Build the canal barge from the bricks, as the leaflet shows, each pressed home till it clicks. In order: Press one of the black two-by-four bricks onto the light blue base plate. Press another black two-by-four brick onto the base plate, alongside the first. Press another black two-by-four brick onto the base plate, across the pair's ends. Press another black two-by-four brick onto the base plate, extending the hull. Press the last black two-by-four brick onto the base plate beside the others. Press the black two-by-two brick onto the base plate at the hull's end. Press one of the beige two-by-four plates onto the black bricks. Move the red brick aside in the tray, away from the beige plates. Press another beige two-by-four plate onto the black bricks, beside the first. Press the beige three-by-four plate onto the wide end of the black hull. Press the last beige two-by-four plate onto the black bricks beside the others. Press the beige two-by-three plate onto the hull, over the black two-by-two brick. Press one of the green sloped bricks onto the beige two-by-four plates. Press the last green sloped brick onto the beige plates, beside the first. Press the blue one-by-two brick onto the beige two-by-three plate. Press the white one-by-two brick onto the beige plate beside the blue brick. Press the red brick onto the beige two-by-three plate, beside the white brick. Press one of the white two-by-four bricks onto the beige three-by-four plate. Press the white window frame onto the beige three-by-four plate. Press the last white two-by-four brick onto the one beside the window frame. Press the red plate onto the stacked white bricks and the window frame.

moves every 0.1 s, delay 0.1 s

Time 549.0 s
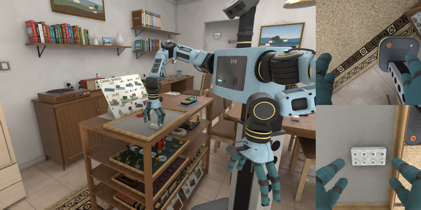C515 R492590489501600500584499445073t518455631i519544631m481544631r481456631e514489542 L567583357503600498471502596112t519566631i519434631m481434631r481566631e633509335

R498516499
R499516499
R500516499
R499513499
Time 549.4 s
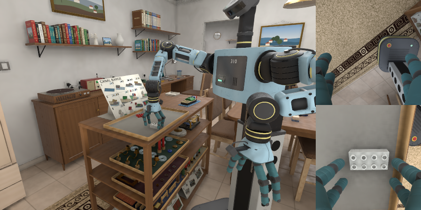C515 R492595489501600500584499446073t518455631i519544631m481544631r481456631e513491540 L567583357503600498471502596112t519566631i519434631m481434631r481566631e633509335

R499510499
hold
hold
hold
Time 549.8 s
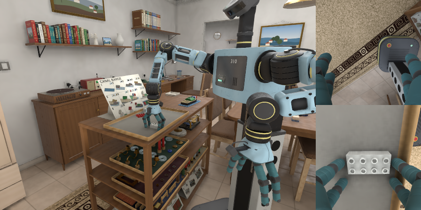C515 R492597489501600500584499446073t518455631i519544631m481544631r481456631e512492539 L567583357503600498471502596112t519566631i519434631m481434631r481566631e633509335

hold
Rt500510500i500495500m500495500r500510500
hold
Rt500505500i500495500m500495500r500505500
Rt500503500i500495500m500495500r500504500
Rt501500500i500499500m500495500
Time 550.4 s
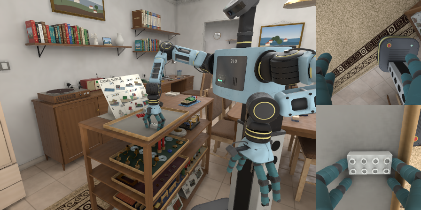C515 R492597489501600500584499446062t518463631i519541631m481540631r481463631e512492539 L567583357503600498471502596112t519566631i519434631m481434631r481566631e633509335

Rt500504500i500494500m500494500r500506500
Rt500513498i500481498m500483498r500518497
Rt500520496i500470494m500473494r500528492
Rt500517496i500474495m500480495r500521494
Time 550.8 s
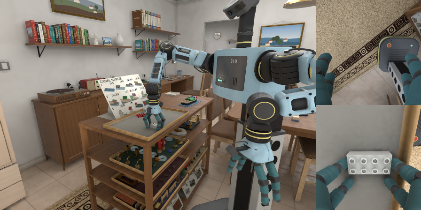C515 R492597489501600500584499446059t519464631i519539631m481533631r481469631e512492539 L567583357503600498471502596112t519566631i519434631m481434631r481566631e633509335

Rt500511498i500481497m500496499r500504499
Rt500507499i500486498m500510502r500490503
Rt500504500i500490499m500515504r500485504
Rt500503500i500493500m500514503r500486503
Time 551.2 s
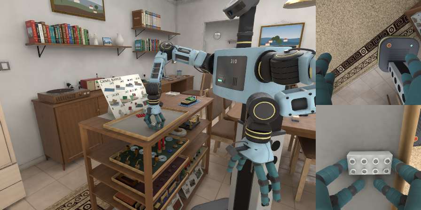C515 R492597489501600500584499446058t519465630i519539631m481518628r481485627e512492539 L567583357503600498471502596112t519566631i519434631m481434631r481566631e633509335

Rt500502500i500495500m500511502r500489502
Rt500502500i500497500m500508501r500492501
R499501499t500501500i500498500m500506500r500494501
R499499499i500497500r500497500
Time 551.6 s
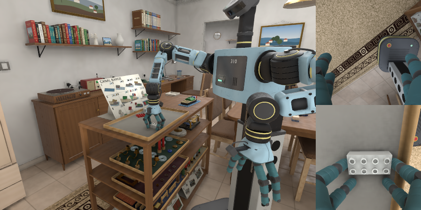C515 R492597489501600500584499446060t519464631i519540631m481532631r481470631e512492539 L567583357503600498471502596112t519566631i519434631m481434631r481566631e633509335

R499496499t500504500i500492500m500498500r500502500
R499492499t500508499i500487499m500492499r500508499
R499491499t500510499i500485498m500489498r500511498
R499492499t500509499i500487499m500492499r500508499
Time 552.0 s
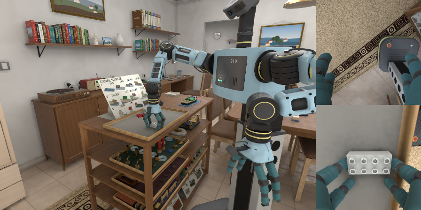C515 R492596489501600500584499446059t519464631i519539631m481533631r481470631e512492540 L567583357503600498471502596112t519566631i519434631m481434631r481566631e633509335

R500492502t500506500i501490499m500499500r500501500
R502491506t500504500i501493500m500505501r500495501
R505489513t500503500i501495500m500507501r500493501
R509489519t500502500i501497500m500507501r500493501e524499537
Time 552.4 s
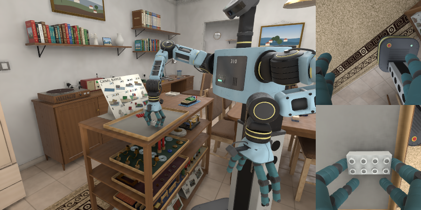C515 R492593490501600500584499446059t519464631i519539631m481528630r481475630e514490542 L567583357503600499471502596112t519566631i519434631m481434631r481566631e633509335

R513488527i501498500m500506501r500494501
R517489535i501497500m500504500r500496500
R519490540501500500500t500505500i501493500m500498500r500501500
R519492542t500507499i501489499m500493499r500507499
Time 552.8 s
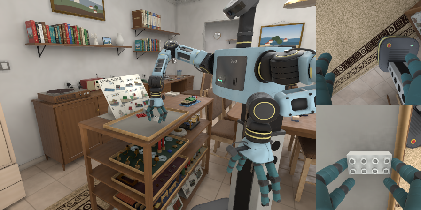C515 R496589498500600499584500446061t519463631i519540631m481535631r481468631e521490552 L567583357503600499471502596112t519566631i519434631m481434631r481566631e633509335

R519494540t500509499i501486498m500490498r500510498e559531556
R519495535t500507499i501487499m500493499r500507499e553508539
R519496533500500499500t500505500i501491499m500499500r500500499
R519495534501501499500t500503500i501495500m500506501r500494501
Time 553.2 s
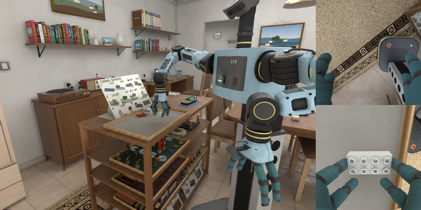C515 R502585513500600499584500445059t519464631i519539631m481527630r481476630e535494567 L567583357503600499471502596112t519566631i519434631m481434631r481566631e633510335

R521494541501502498500t500502500i501496500m500508501r500492501
R525492549501503499500t500501500i501498500m500508501r500493501
R528492556501503499500i501498500
R529492559501504500500t500503500i501495500m500501500r500499500
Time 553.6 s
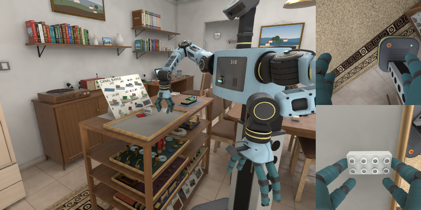C515 R509583525501600499584499445060t519464631i519540631m481533631r481470631e548485570 L567583357503600499471502596112t519566631i519434631m481434631r481566631e633510335

R529493559t500507499i501490499m500494499r500506499
R528494559501503499500t500509498i501485498m500489498r500510498
R528494559501503499500t500508499i501486499m500491499r500509499
R528495561502503499500t500509499i501487498
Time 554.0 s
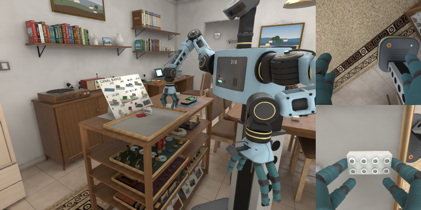C515 R518581544501600499582499443059t519464631i519539631m481530631r481472630e563471566 L567583357503600499471502596112t519566631i519434631m481434631r481566631e633510335

R528496561502503500500t500507500i501490499m500501500r500499501
R529496561501503500500t500505500i501492500m500504501r500496501
R529496559t500504500i501493500m500506501r500494501
R529497558501502499500i501494500m500506501r500494501
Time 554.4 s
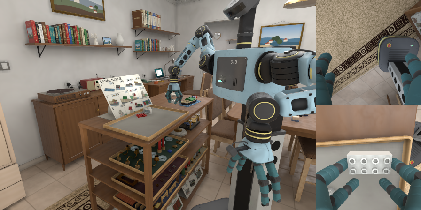C515 R527579563500600499580499440059t519464631i519539631m481527630r481476630e576466563 L567583357503600499471502596112t519566631i519434631m481434631r481566631e633510335

R531499557502502499500t500503500i501495500
R532500558502502499500m500504500r500496500e524508502
R532500559502503499500
R531499559t500504500i501494500m500501500r500499500
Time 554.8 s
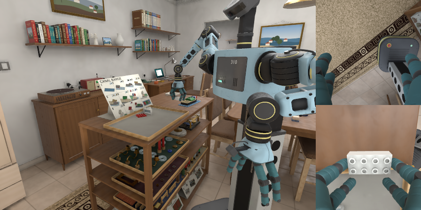C515 R536579581500600499579499439060t519464631i519540631m481533631r481470631e585468562 L567583357503600499471502596112t519566631i519434631m481434631r481566631e633510335

R529501556501502499500t500505500i501491500m500497500r500503500
R527503552t500507499i501489499m500494499r500506499
R522509543501501499500i501489499
R516514533t500506499i501491499m500498499r500502499
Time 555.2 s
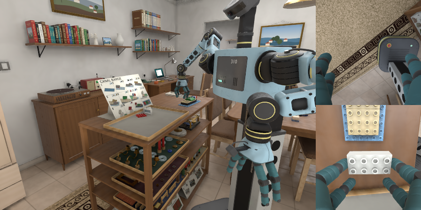C515 R546579600501600499578499437059t519464631i519540631m481532631r481471631e591471564 L567583357503600499471502596112t519566631i519434631m481434631r481566631e633510335

R509518522t500504499i501493499m500502500r500498500
R504521512t500503500i501494500m500504501r500496501
R501519505i501495500m500504501
R500514501t500503500i501495500m500504501r500497501
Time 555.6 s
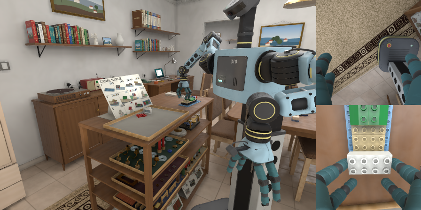C515 R550584609501600499577499436059t519465631i519540631m481531630r481472630e591476567 L567583357503600499471502596112t519566631i519434631m481434631r481566631e633510335

R500508499i501495500m500502500
R499504498i501494500r500499500
Rt500505500i501492500m500498500r500502500
Ri501491500m500497500
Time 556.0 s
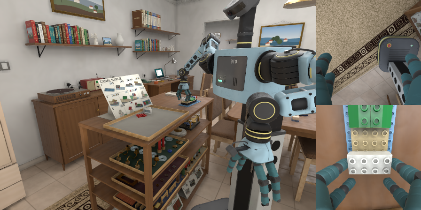C515 R550587609501600500577499436060t519464631i519540631m481534631r481470631e589478569 L567583357503600498471502596112t519566631i519434631m481434631r481566631e633510335

Ri501491499r500503499
Ri501492500r500501500
Rt500504500i501494500m500501500r500499500
Ri501495500m500502500
Rt500503500i501495500m500503500r500497500
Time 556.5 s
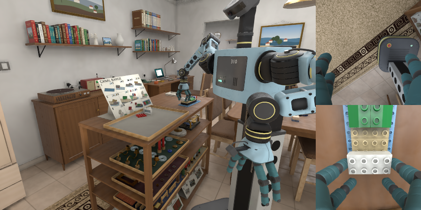C515 R550588609501600500577499436059t519464632i519540631m481532631r481471631e589478569 L567583357503600498471502596112t519566631i519434631m481434631r481566631e633510335

R500499498
hold
Rt500505499i501492499m500498500r500502500
Rt500506499i501490499m500496500r500504500
Ri501490499m500495499r500505499
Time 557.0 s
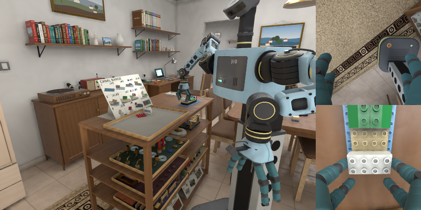C515 R550587609501600500577499436059t519465631i519540631m481533631r481470631e589478569 L567583357503600498471502596112t519566631i519434631m481434631r481566631e633510335

Ri501491499m500498499r500502499
Rt500504500i501493500m500501500r500499500
Rt500503500i501495500m500504501r500497501
R500501499i501495500r500496501
R500502499500501500500t500503500i501495500
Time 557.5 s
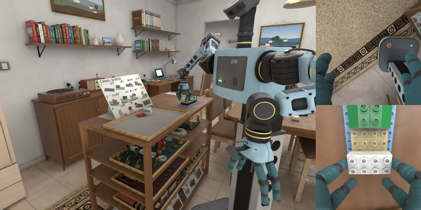C515 R550587609501600500577499436060t519464631i519540631m481532631r481471631e589478569 L567583357503600498471502596112t519566631i519434631m481434631r481566631e633510335

R500504500i501495500
R500504499t500504500i501494500m500500499r500501500
R500504499t500505499i501492499m500498499r500502499
R499504499i501491499m500497499r500503499
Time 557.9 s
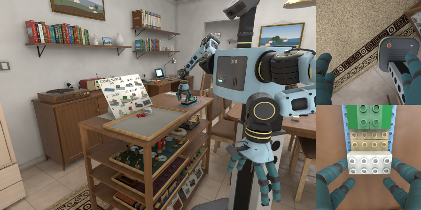C515 R551588609501600500577499436060t519464631i519540631m481533631r481470631e589478569 L567583357503600498471502596112t519566631i519434631m481434631r481566631e633510335

R499504499i501492500m500498500
R499504499i501493499m500500501r500500501
Rt500504500i501494500m500502501r500499501
R499502498t500503500i501495500r500498501
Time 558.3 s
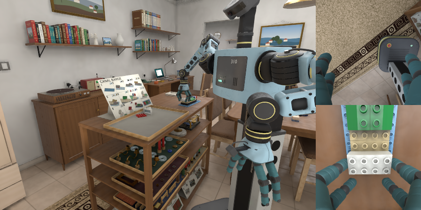C515 R551589610501600500577499436059t519465631i519540631m481532631r481471631e589479570 L567583357503600498471502596112t519566631i519434631m481434631r481566631e633510335

Ri501495500m500502500r500498500
Ri501495500r500498500
Ri501495500
Rt500504500i501493500m500499500r500501500
Rt500505500i501491500m500497500r500503500
Ri501491499m500497499r500503499
Rt500503500i501495500m500499500r500501500
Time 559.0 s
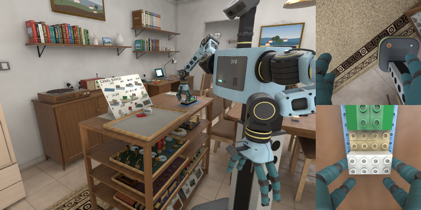C515 R551590610501600500577499436059t519465631i519540631m481532631r481471631e588479570 L567583357503600498471502596112t519566631i519434631m481434631r481566631e633510335

Rt500501500i500499500m500501500r500499500
Rt500498500i500502500m500504500r500496500
Rt500496500i500504500m500506500r500494500
Rt500492500i500508500m500511500r500487500
Rt500491500i500510500m500512500r500485500
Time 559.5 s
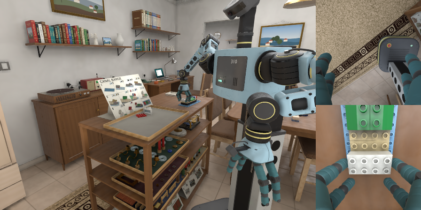C515 R551590610501600500577499436067t519460631i519544631m481537631r481466631e588479570 L567583357503600498471502596112t519566631i519434631m481434631r481566631e633510335

Ri500505500
Ri500499500
Rr500497500
hold
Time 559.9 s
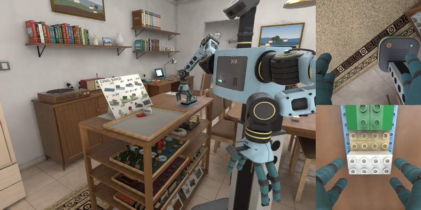C515 R551590610501600500577499436078t519454631i519548631m481545631r481455631e588479570 L567583357503600498471502596112t519566631i519434631m481434631r481566631e633510335

hold
R500497498
R500493498
R499488498
R499485498
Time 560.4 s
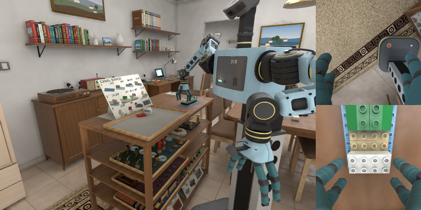C515 R551589610501600500577499436076t519454631i519546631m481546631r481454631e589479569 L567583357503600498471502596112t519566631i519434631m481434631r481566631e633510335

R500485498
R500488497
R500492497500500501500
hold
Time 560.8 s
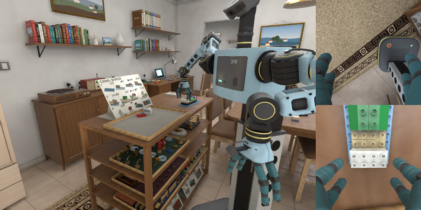C515 R551584610501600500577499436076t519454631i519546631m481546631r481454631e590476568 L567583357503600498471502596112t519566631i519434631m481434631r481566631e633510335

hold
Rt500504500i500495500m500495500r500505500
hold
Rt500504500m500495500r500505500
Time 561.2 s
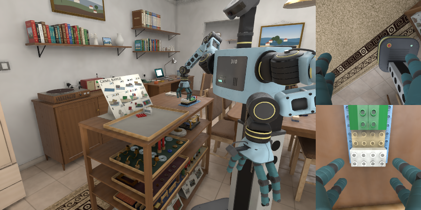C515 R551583609500600500577500436073t519456631i519545631m481544631r481456631e591476567 L567583357503600498471502596112t519566631i519434631m481434631r481566631e633510335

Rt500504500i500495500m500495500r500505500
Rt500504500i500495500m500495500r500505500
Rt500504500i500495500m500495500r500505500
Rt500504500i500495500m500495500r500505500
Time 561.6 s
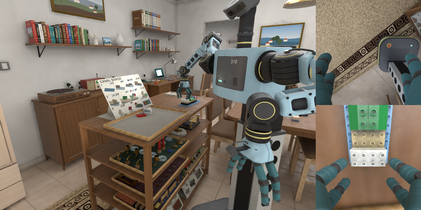C515 R551583609500600500577500436063t519460631i519539631m481538631r481461631e591476567 L567583357503600498471502596112t519566631i519434631m481434631r481566631e633510335

Rt500505500i500495500m500495500r500505500
Rt500505500i500495500m500495500r500505500
Rt500505500i500495500m500495500r500505500
Rt500505500i500495500m500495500r500505500
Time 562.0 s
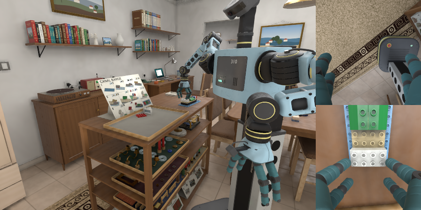C515 R551583609500600500577500436052t519466631i519534631m481533631r481467631e591476567 L567583357503600498471502596112t519566631i519434631m481434631r481566631e633510335

Rt500505500i500495500m500495500r500505500
Rt500506500i500495500m500495500r500505500
Rt500506500i500495500m500495500r500505500
Rt500506500i500495500m500495500r500505500
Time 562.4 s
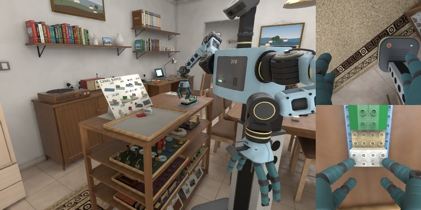C515 R551583609500600500577500436039t519473632i519528631m481527631r481473631e591476567 L567583357503600498471502596112t519566631i519434631m481434631r481566631e633510335

Rt500506500i500494500m500495500r500505500
Rt500506500i500494500m500495500r500505500
Rt500506500i500494500m500495500r500505500
Rt500506500i500494500m500495500r500505500
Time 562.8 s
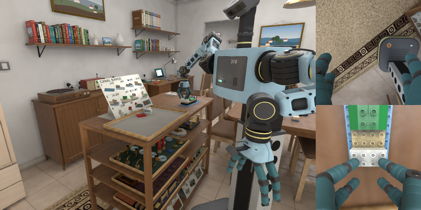C515 R551583609500600500577500436027t519479631i519522631m481522631r481477631e591476567 L567583357503600498471502596112t519566631i519434631m481434631r481566631e633510335

Rt500506500i500494500m500495500r500505500
Rt500506500i500494500m500495500r500505500
Rt500506500i500494500m500495500r500505500
Rt500506500i500494500m500495500r500505500
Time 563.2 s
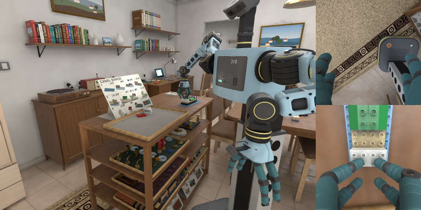C515 R551583609500600500577500436011t519488632i519515631m481516631r481484631e591476567 L567583357503600498471502596112t519566631i519434631m481434631r481566631e633510335

Rt500506500i500494500m500495500r500505500
Rt500506500i500494500m500495500r500505500
Ri500494500m500495500r500505500
Ri500494500m500495500r500505500
